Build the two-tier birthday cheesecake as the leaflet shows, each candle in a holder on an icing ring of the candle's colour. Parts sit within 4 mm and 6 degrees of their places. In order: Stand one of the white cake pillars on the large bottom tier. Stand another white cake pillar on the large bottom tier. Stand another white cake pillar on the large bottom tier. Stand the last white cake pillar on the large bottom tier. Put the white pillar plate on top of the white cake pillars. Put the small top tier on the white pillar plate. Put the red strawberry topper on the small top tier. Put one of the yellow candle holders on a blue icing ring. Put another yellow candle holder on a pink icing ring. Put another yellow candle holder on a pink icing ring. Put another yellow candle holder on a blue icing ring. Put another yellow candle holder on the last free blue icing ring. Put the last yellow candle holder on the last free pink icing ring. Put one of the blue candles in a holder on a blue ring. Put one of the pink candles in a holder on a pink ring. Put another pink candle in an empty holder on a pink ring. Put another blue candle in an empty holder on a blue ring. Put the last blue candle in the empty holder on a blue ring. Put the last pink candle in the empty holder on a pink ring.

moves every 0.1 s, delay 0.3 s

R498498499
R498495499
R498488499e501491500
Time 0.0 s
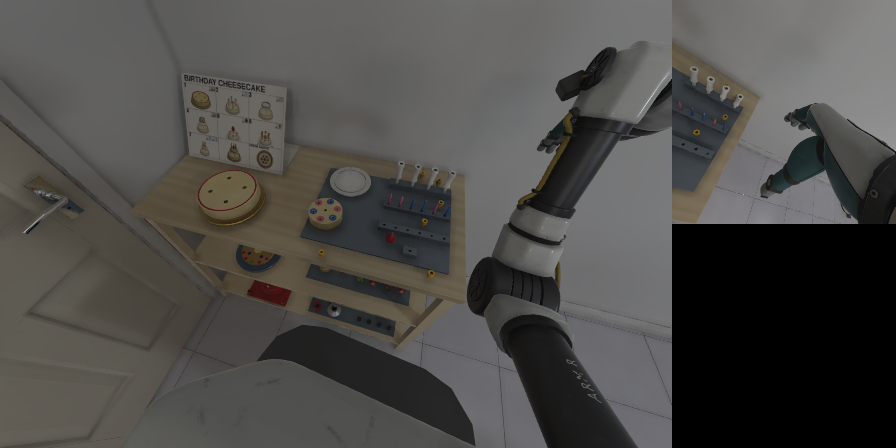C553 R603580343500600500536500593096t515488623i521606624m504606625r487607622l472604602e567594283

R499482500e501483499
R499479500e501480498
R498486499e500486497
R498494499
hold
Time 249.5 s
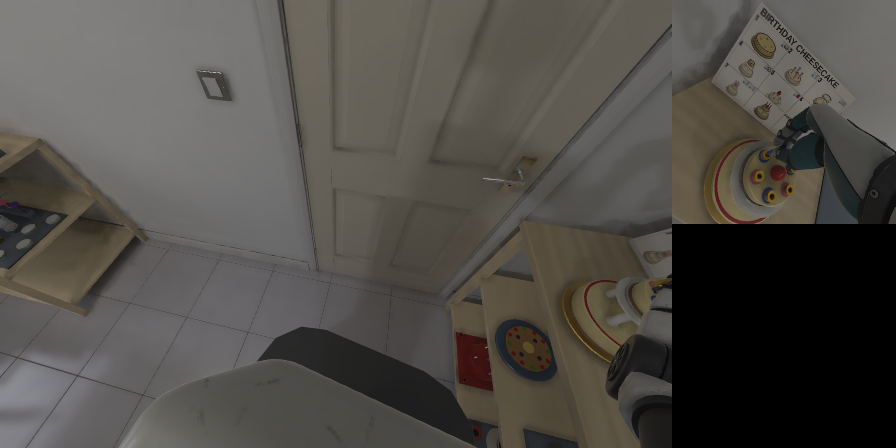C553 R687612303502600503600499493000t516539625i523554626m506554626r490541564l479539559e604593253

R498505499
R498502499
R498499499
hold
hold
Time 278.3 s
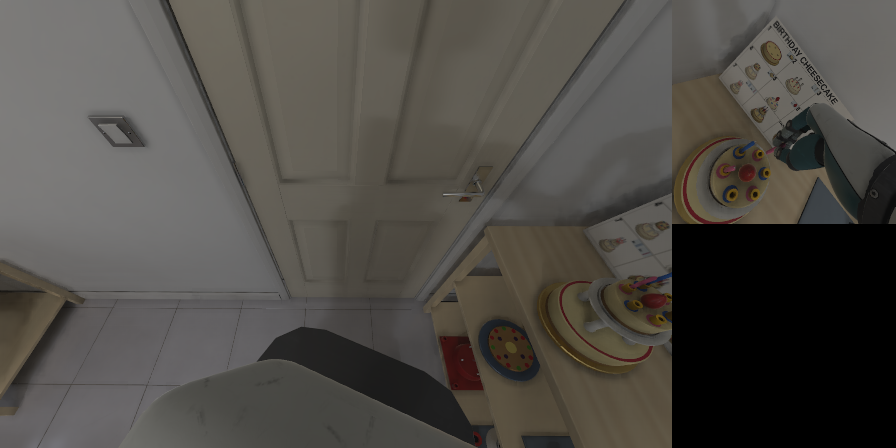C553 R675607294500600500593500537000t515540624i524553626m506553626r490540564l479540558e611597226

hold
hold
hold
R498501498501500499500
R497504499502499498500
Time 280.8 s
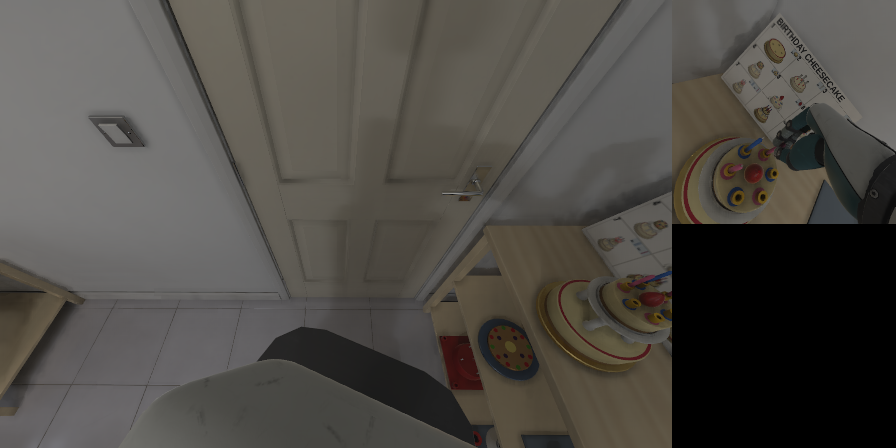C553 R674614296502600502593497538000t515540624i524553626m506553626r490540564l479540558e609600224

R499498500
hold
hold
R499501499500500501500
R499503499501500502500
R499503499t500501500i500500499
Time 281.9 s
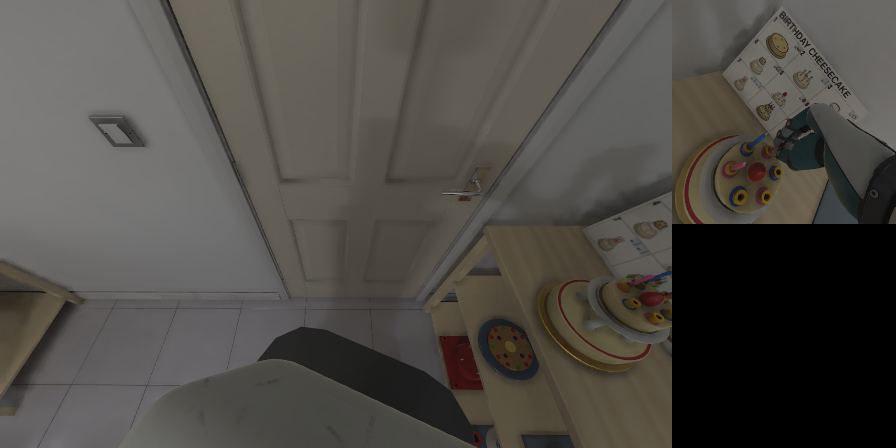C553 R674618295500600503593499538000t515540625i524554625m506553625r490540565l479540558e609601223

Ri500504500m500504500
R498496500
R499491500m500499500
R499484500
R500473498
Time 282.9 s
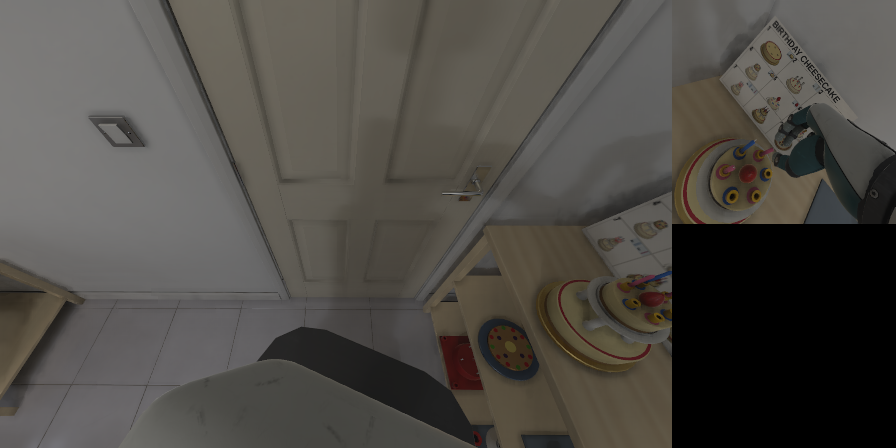C553 R675608294500600503593499537016t515532624i524563625m506562625r490540566l479539560e611597224

R532500461499512500500
R530501462499511500500
R524500471499509500500
R517498481499507500500
R508497491
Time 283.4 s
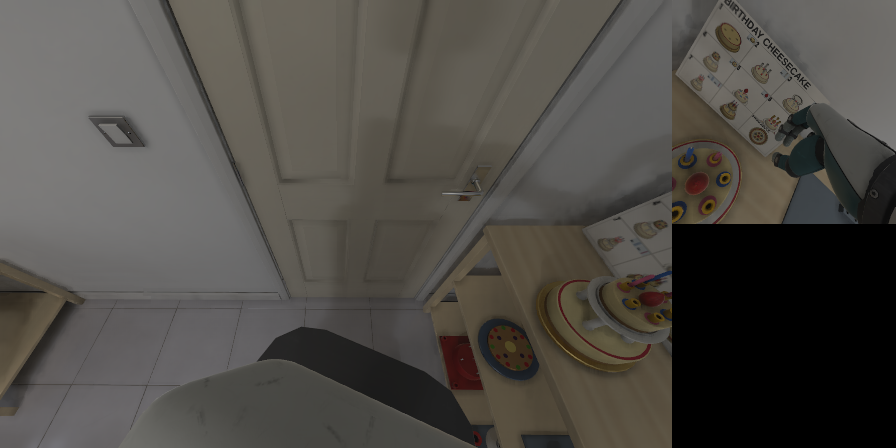C553 R690605279500600502598500520016t515532624i524563625m506562625r490540566l479539560e617588215

hold
R498498499500500499500
hold
hold
R499498500
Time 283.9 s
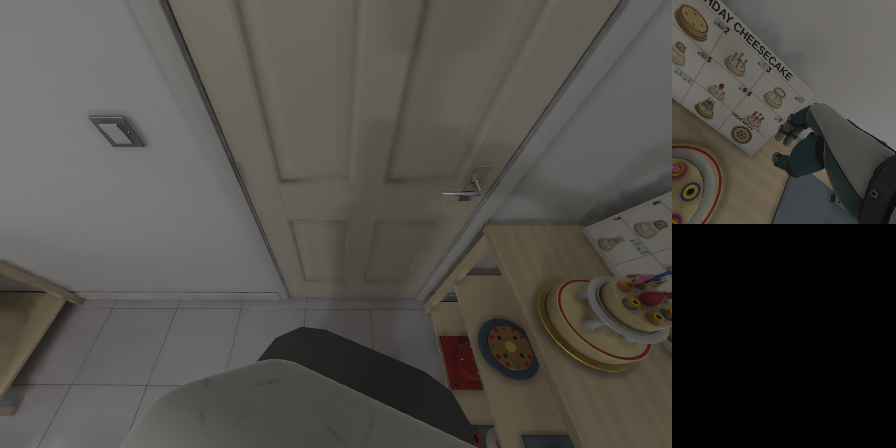C553 R696605271500600501599500512016t515532624i524563625m506562625r490540566l479539560e619584212

hold
hold
B499499497
B496497486
B491495471
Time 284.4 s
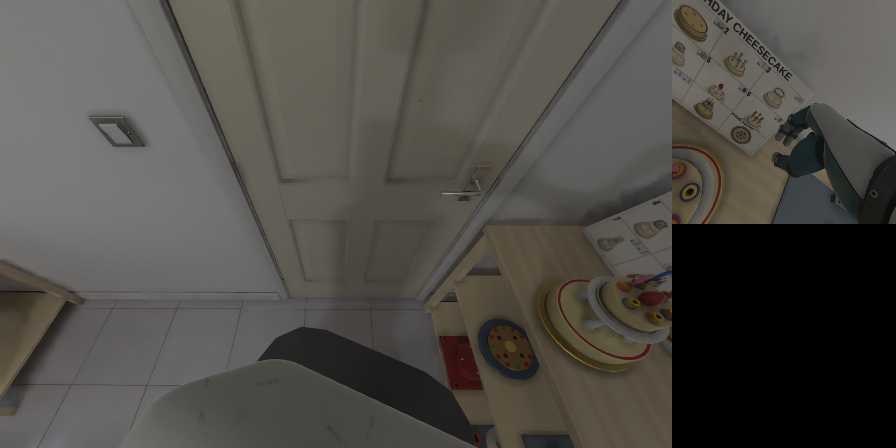C553 R696605271500600501599500512016t515532624i524563625m506562625r490540566l479539560e619584211

B486492456
B483489445
B480487435
B478487429
B477487428
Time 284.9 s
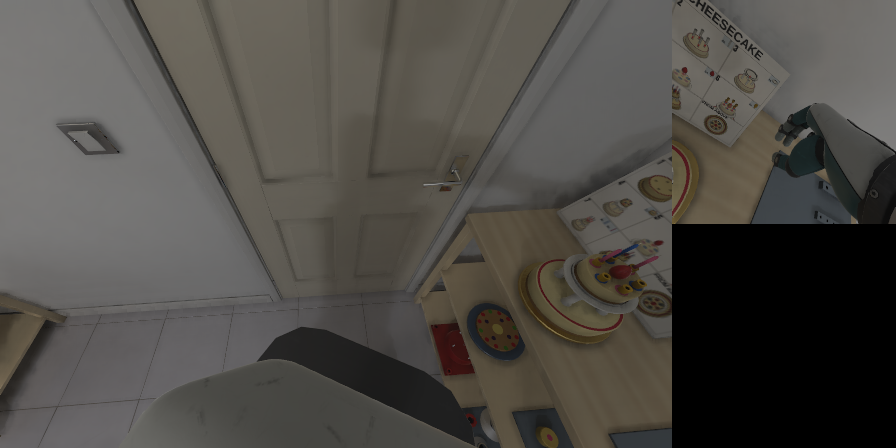C553 R696605271500600501599500512016t515532624i524563625m506562625r490540566l479539560e619583213

B477487429
B479488433
B482489441
B486491453
B490494468
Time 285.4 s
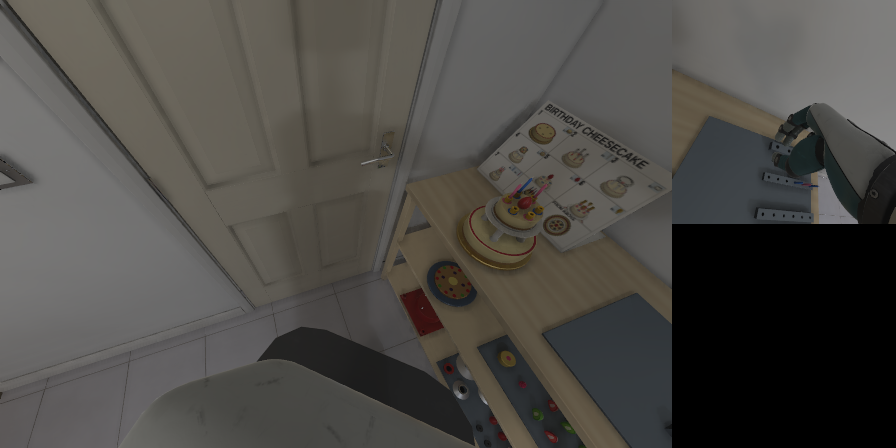C553 R696605272500600501599500512016t515532624i524563625m506562625r490540566l479539560e618584216

B495497482
hold
hold
hold
hold
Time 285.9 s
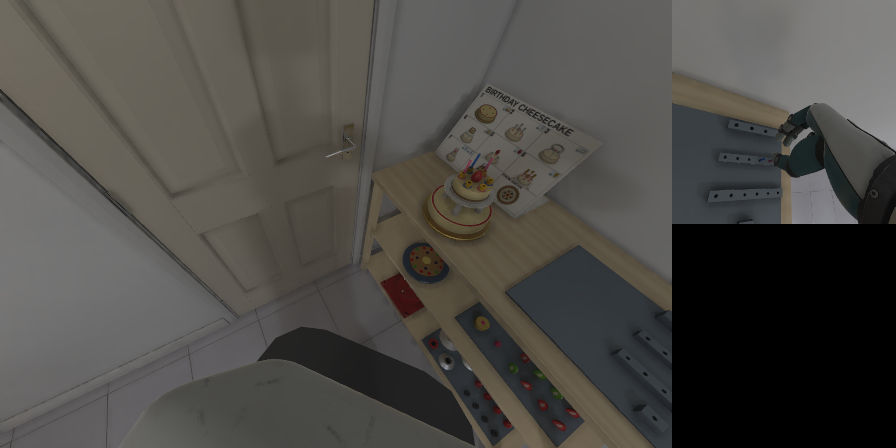C553 R696605272500600502599499513016t515532624i524563625m506562625r490540566l479539560e618584213

hold
hold
hold
hold
R498499500
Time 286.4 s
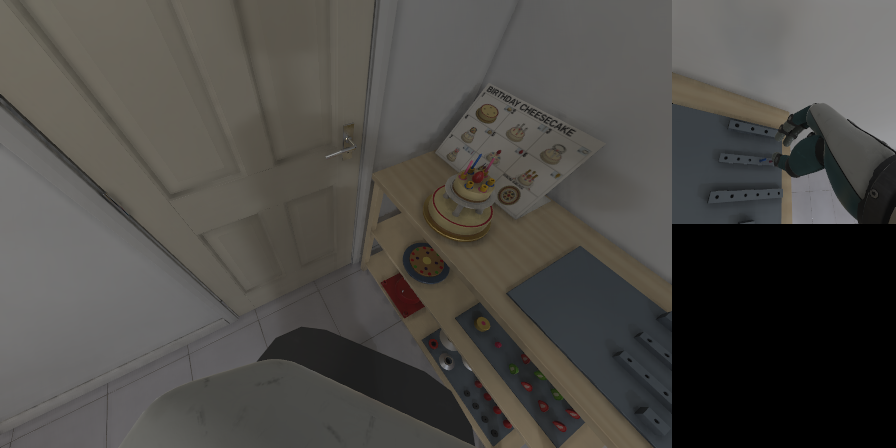C553 R696605271500600501599500512016t515532624i524563625m506562625r490540566l479539560e619584211

R500503498
R502510496500501500500
R504521493500503500500
R507531490500504500500
R509540486500504500500
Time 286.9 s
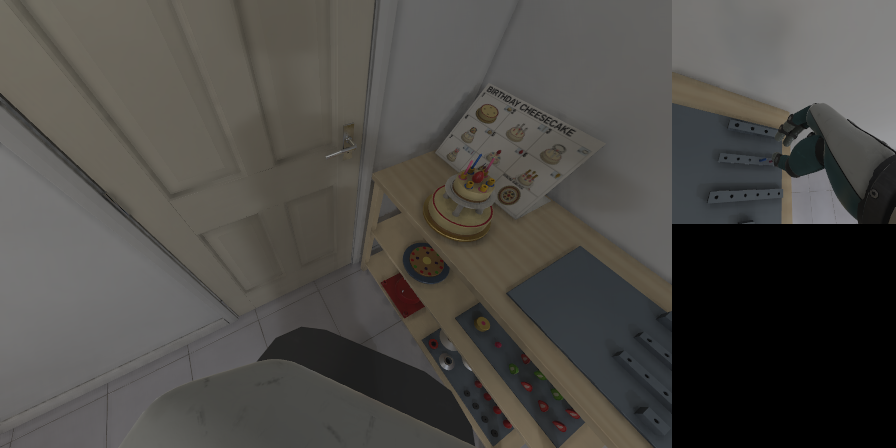C553 R697606271500600501599500512016t515532624i524563625m506562625r490540566l479539560e619584211

R509547483500504500500
R510550482499505500500
R511549483499505499500
R510546486499504499500
R507540488500503499500
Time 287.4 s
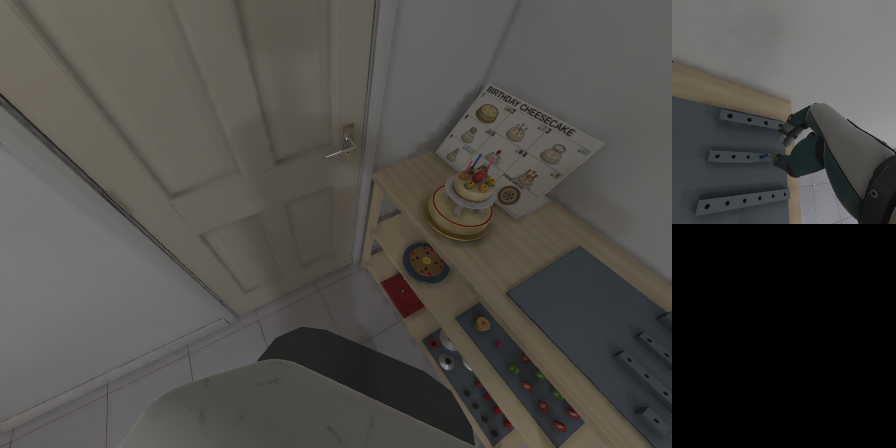C553 R701626264500600501600500505016t515532624i524562625m506562625r490540566l479539560e616588209

R504531492
R502519496500501499500
R500508499
hold
R498498499
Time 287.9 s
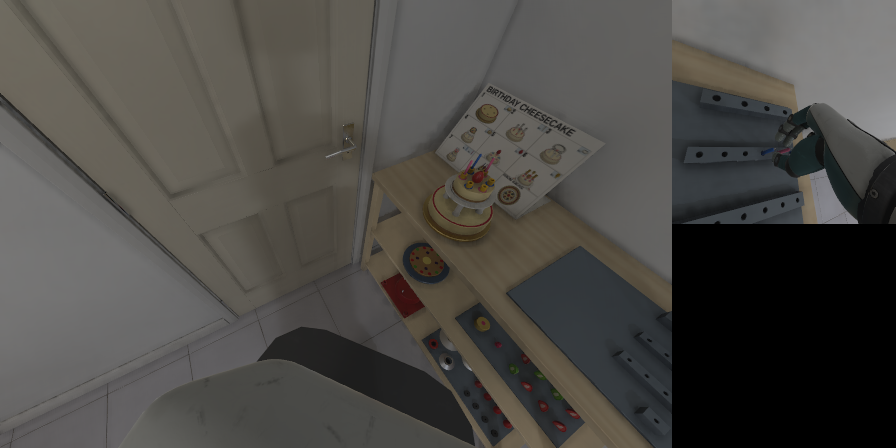C553 R706648258500600500600500500016t515532624i524562625m506562625r490540566l479539560e612597215

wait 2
R498498500
R498499500
R498503500
R499508500
R499512500
R499514500
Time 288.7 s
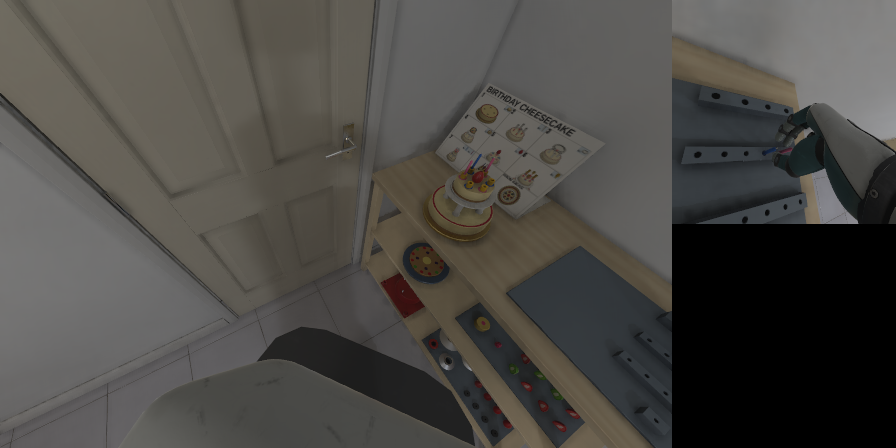C553 R706650258500600500600500500016t515532624i524562625m506562625r490540566l479539560e611598217

R498513500
R497509500
R498503500
hold
hold
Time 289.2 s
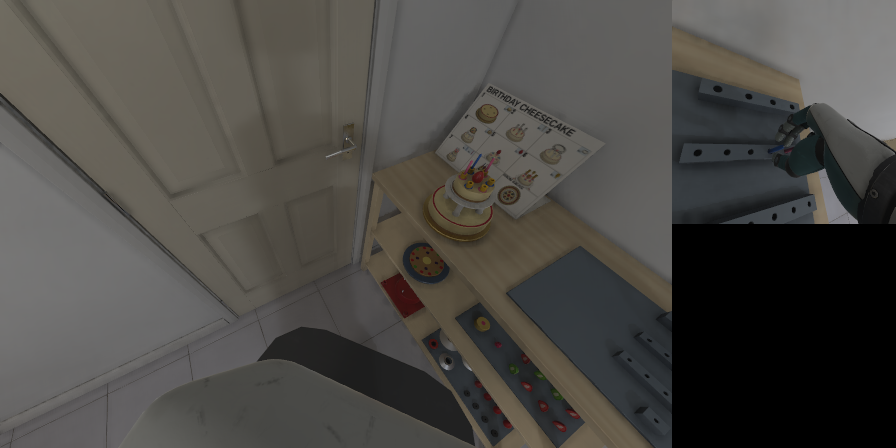C553 R707657258500600500600500499016t515532624i524562625m506562625r490540566l479539560e610599221

Rt500505500i500495500m500495500
hold
Rt500505500i500495500m500495500
Rt500505500i500494500m500495500
Rt500505500i500495500m500495500
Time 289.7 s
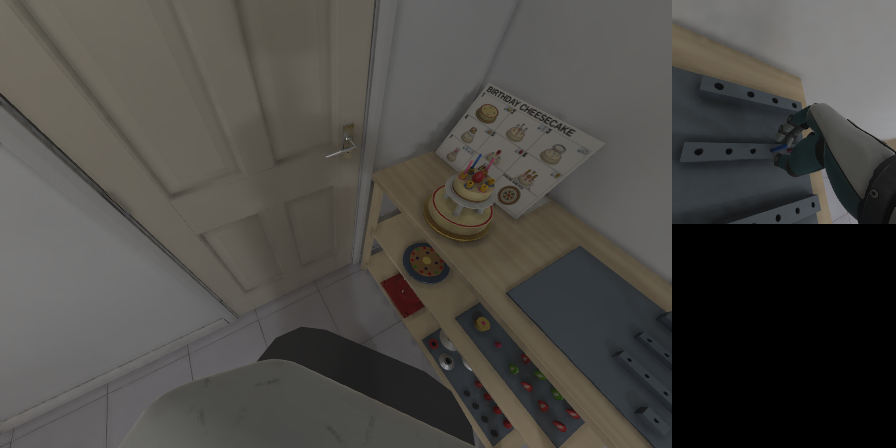C553 R707658258500600500600500500012t515533625i524560626m506560625r490540566l479539560e609600222

Rt500505500i500494500m500495500
R498497499t500501499i499499499m500499499
R498492499r500500499l500500499
R497485500
R496473502r500500498
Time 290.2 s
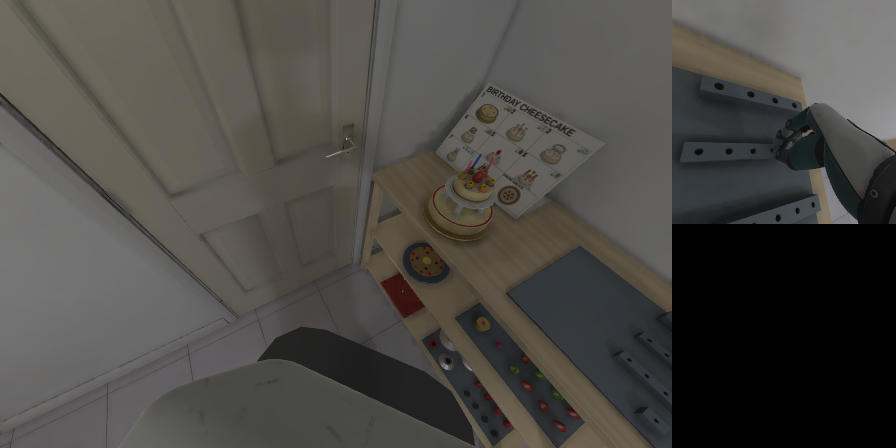C553 R707658258500600500600500500000t516539625i524553626m506554626r490540566l479539560e609600222

R494465504500499500500t499501500
R490469508500496501500
R488479511500495501500
R491489508
R495496503500499500500
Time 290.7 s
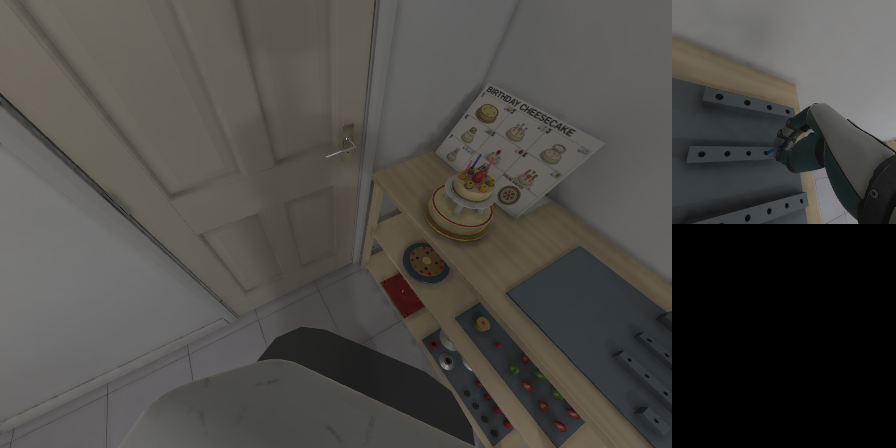C553 R705647260501600500600499501001t516538624i523553625m506555625r490540565l479539559e611598216

hold
hold
hold
R495496504500498500500
R490494509500496500500
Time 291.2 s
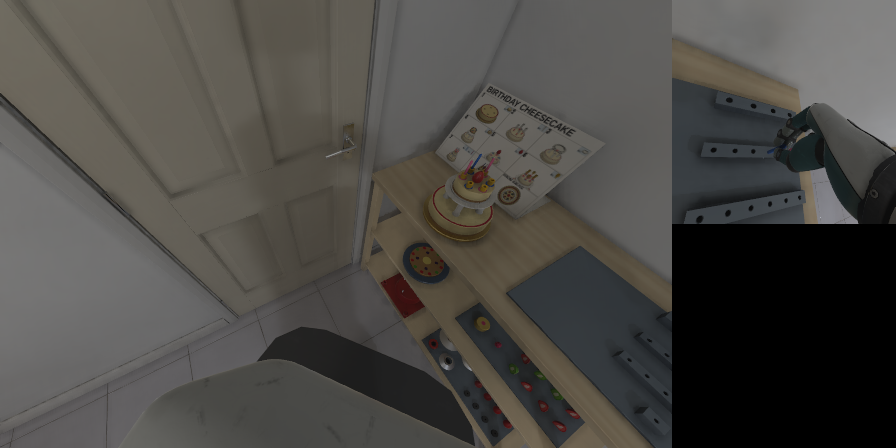C553 R703644262500600500600500505001t515539624i523553625m506555625r490540564l479539559e611597213

R482491518500493500500
R475489526500489500500
R469487535500486500500
R465486540500484501500
R463486542500484501500
R463486541500484500500
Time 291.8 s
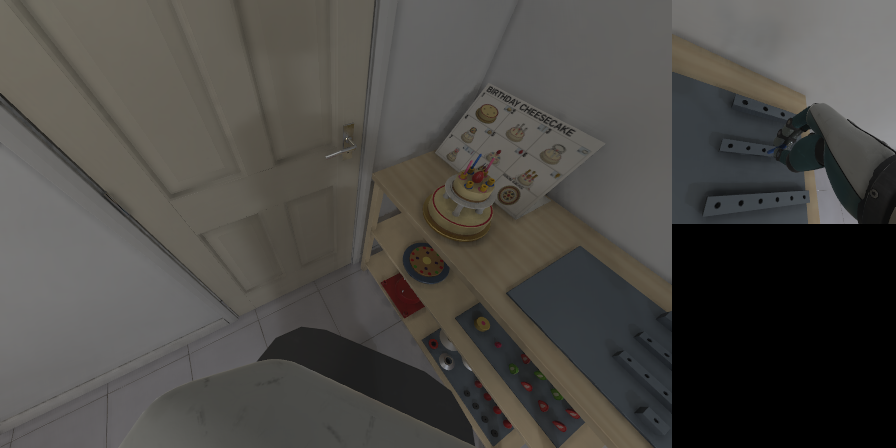C553 R696642269500600500599500514001t515539624i523554625m506555625r490540564l479539559e611598211

R463486541500483500500
R463486541500483501500
R462485541501483501500
R462485541501483501500
R462485539500484500500
